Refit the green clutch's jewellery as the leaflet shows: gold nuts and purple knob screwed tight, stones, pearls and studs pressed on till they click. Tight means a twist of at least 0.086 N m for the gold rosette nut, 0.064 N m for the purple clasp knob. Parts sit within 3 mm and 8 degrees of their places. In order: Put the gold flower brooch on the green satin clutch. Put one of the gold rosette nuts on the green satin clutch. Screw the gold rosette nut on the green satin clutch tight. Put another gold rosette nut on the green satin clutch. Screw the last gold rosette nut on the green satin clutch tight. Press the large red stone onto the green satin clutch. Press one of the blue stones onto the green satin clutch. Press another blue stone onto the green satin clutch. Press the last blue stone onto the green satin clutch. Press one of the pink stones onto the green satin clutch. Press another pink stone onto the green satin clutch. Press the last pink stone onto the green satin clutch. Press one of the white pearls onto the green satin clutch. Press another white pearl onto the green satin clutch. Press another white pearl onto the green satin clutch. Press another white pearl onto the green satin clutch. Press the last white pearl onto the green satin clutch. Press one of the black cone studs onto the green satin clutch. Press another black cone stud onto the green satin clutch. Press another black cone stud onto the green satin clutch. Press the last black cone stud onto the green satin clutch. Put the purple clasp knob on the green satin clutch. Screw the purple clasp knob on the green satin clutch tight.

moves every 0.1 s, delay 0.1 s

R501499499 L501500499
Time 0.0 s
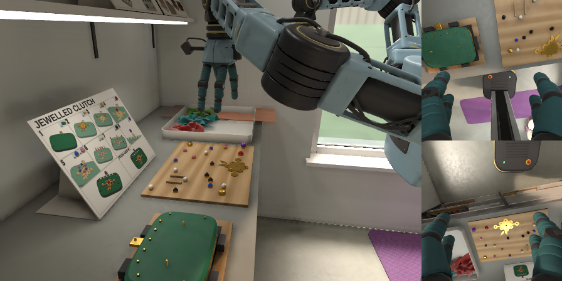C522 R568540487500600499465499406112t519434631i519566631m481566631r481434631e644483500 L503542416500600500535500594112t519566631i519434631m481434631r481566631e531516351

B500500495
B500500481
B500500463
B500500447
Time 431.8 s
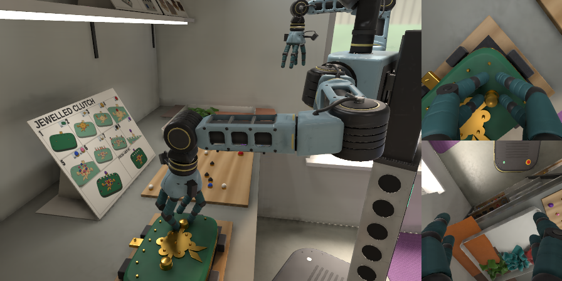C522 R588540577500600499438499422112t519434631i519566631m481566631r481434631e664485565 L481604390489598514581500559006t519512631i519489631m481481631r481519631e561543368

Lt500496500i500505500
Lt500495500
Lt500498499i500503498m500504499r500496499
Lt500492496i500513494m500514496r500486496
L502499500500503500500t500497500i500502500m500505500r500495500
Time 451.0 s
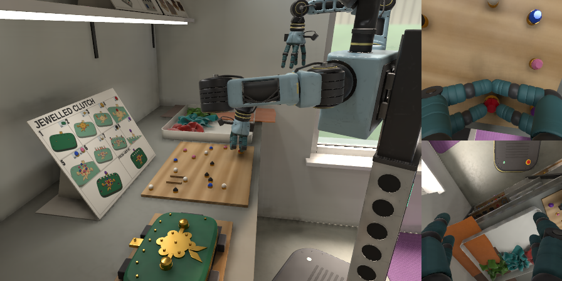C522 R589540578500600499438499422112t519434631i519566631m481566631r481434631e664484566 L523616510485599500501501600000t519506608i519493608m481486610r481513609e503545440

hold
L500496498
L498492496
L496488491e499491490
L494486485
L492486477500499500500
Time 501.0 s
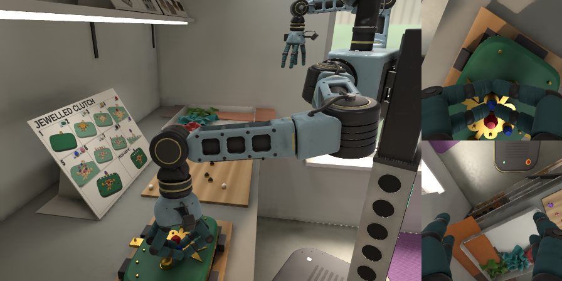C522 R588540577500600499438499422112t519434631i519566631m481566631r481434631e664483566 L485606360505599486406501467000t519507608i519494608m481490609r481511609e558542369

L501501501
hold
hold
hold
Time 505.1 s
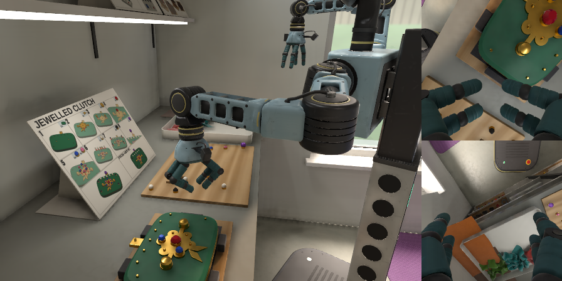C522 R588540577500600499438499422112t519434631i519566631m481566631r481434631e664483566 L489597408506599486410500457021t519519609i519481609m481481609r481519609e548541371

L510503568501496499500e459496520
L509504569501495500500
L509504570501495500500
L509504571501495500500
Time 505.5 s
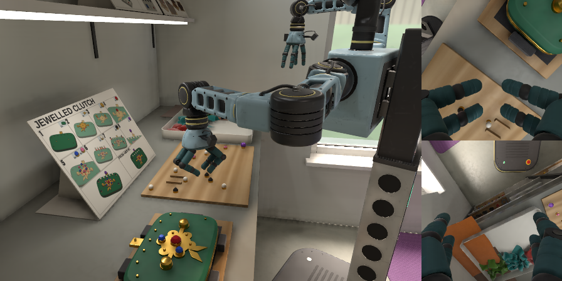C522 R588540577500600499438499422112t519434631i519566631m481566631r481434631e664483566 L492598430507599486412500453021t519519609i519481609m481481609r481519609e536540377

L508503571501496500500
L508502570501496500500
L508503569502496500500
L510504569502495500500
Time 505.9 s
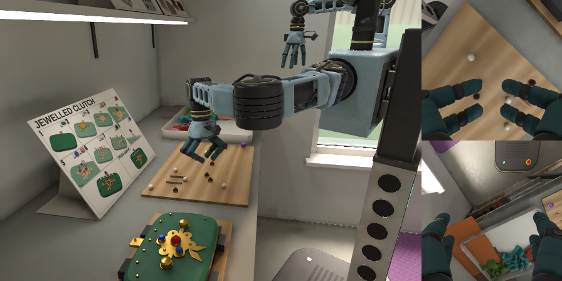C522 R588540578500600500438499422112t519434631i519566631m481566631r481434631e664483566 L494599453508599486414500449021t519519609i519481609m481481609r481519609e520537390

L511505569502495500500
L511505569501495500500
L509506568501495500500
L508507568501496500500e480498564
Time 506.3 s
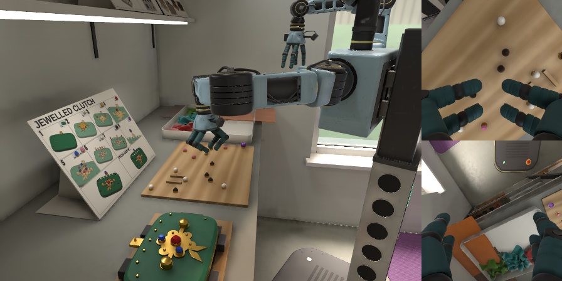C522 R588540578500600500438499422112t519434631i519566631m481566631r481434631e664483566 L497601475509599487417500444021t519519609i519481609m481481609r481519609e509536407

L508509568501496500500
L509511569501496501500
L509514568501495501500
L509518563502495501500
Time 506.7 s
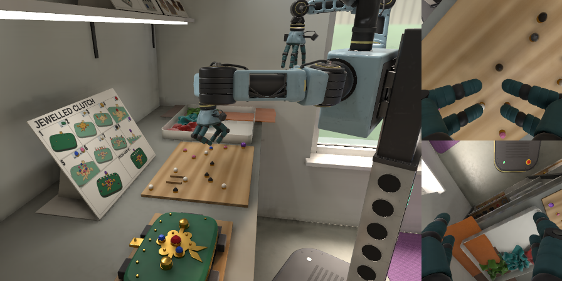C522 R588540578500600500438499422112t519434631i519566631m481566631r481434631e664483566 L499604496510599487420500440021t519519609i519481609m481481609r481519609e503536428

L507521554
L506523540502497501500
L504523526
L502519514
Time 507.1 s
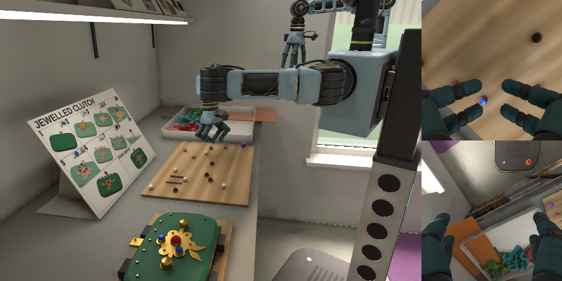C522 R588540578500600499438499422112t519434631i519566631m481566631r481434631e664483566 L502610515510599488422500437021t519519609i519481609m481481609r481519609e503539446

hold
L500505502
hold
hold
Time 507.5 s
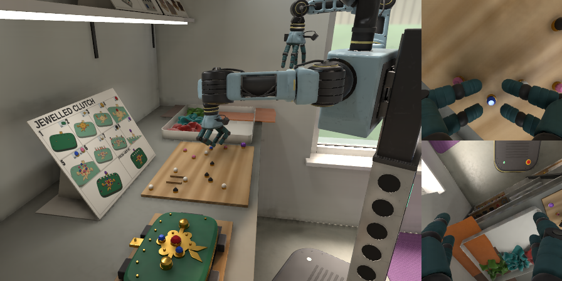C522 R588540578500600499438499422112t519434631i519566631m481566631r481434631e664483566 L502615519510599489423500436021t519519609i519481609m481481609r481519609e504542450

hold
L500502500
L499504501
L499507501
L499509501
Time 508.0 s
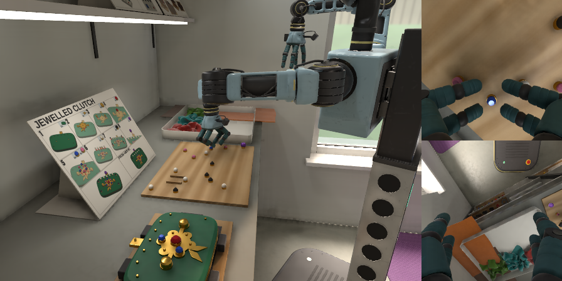C522 R589540578500600499438499422112t519434631i519566631m481566631r481434631e664483566 L502616519509599489423500436021t519519609i519481609m481481609r481519609e504542450

L499508500
L499507500500500500500
hold
hold
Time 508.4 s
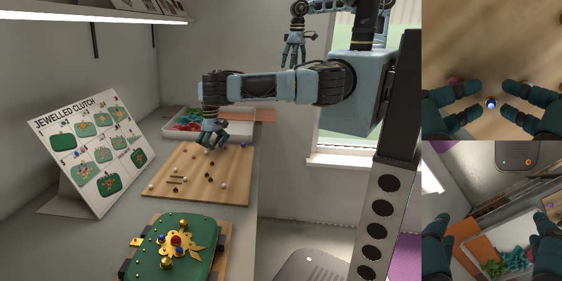C522 R588540578500600499438499422112t519434631i519566631m481566631r481434631e664483566 L501618519510599489423501436021t519519609i519481609m481481609r481519609e504543451

hold
hold
L502500499t500495500i500505500m500505500r500495500
L503500498
Lt500495500i500505500m500505500r500495500
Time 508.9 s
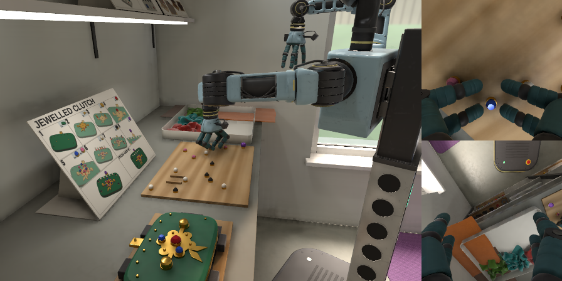C522 R588540578500600499438499422112t519434631i519566631m481566631r481434631e664483566 L501619519510599489423500436017t519516609i519483609m481483609r481517609e504544452

Lt500495500i500505500m500505500r500495500
L501499499t500495500i500505500m500505500r500495500
Lt500495500i500505500m500505500r500495500
Lt500495500i500505500m500505500r500495500
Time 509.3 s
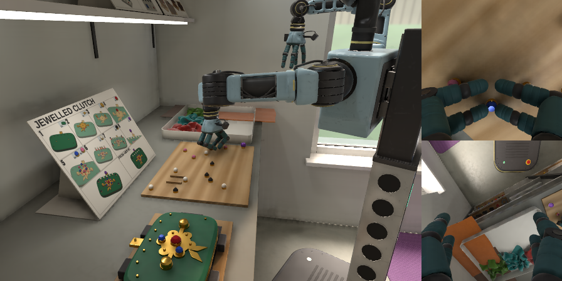C522 R588540578500600499438499422112t519434631i519566631m481566631r481434631e664483566 L502619519510599489423500436005t519510609i519489609m481489609r481511609e504544451

Lt500495500i500505500m500499500r500500499
Lt500496500i500505500m500499499r500500499
Lt500499498i500501498m500503497r500496497
Li500502497m500506497r500494497
Lt500499497
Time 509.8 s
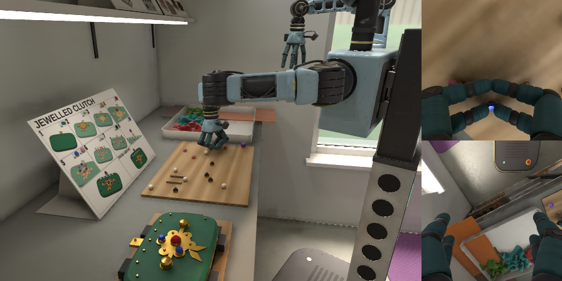C522 R588540578500600499438499422112t519434631i519566631m481566631r481434631e664483566 L502619519510599489423500436000t519506609i519493609m481489609r481510609e504544451

hold
Lt500499499
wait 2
L501498499
L501496499
L501493499
L501491499
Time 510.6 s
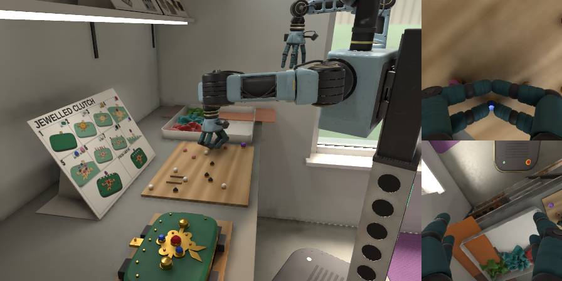C522 R588540578500600499438499422112t519434631i519566631m481566631r481434631e664483566 L502618519510599489423500436000t519506608i519493608m481490610r481510610e504544451

L501492499
hold
hold
hold
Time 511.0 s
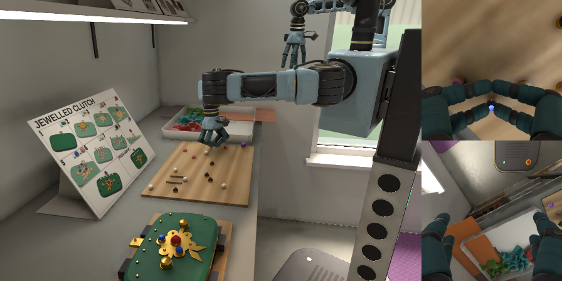C522 R589540578500600499438499422112t519434631i519566631m481566631r481434631e664483566 L502616519510599489423500436000t519506608i519493608m481490610r481510610e504543451

hold
L500496498
L500492496
L499489490
L499487484
L499486477500498500500
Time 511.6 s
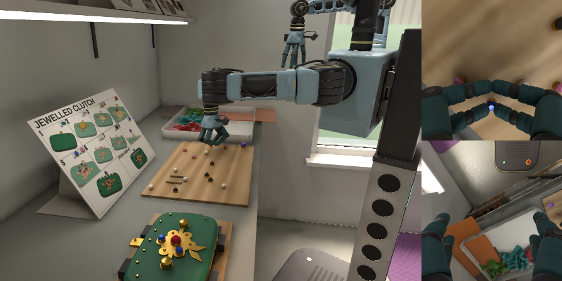C522 R588540578500600499438499422112t519434631i519566631m481566631r481434631e664483566 L502614518510599489423500436000t519506608i519493608m481490610r481510610e504542450

L498486471500496500500
L498486464500491500500
L498487459500486499500
L499487455499483499500e500492455
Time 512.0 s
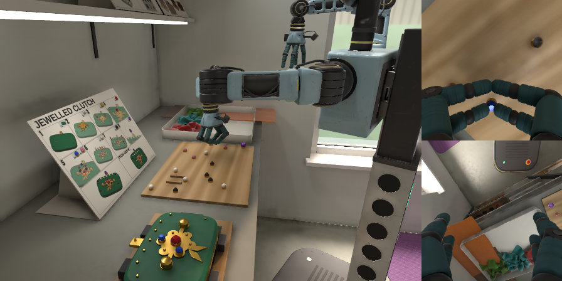C522 R588540578500600499438499422112t519434631i519566631m481566631r481434631e664483566 L501610510510599490426500433000t519506608i519493608m481490610r481510610e502539440

L500488453499482499500e504492453
L500490452499482500500
L499490452499482500500
L498491452499481500500
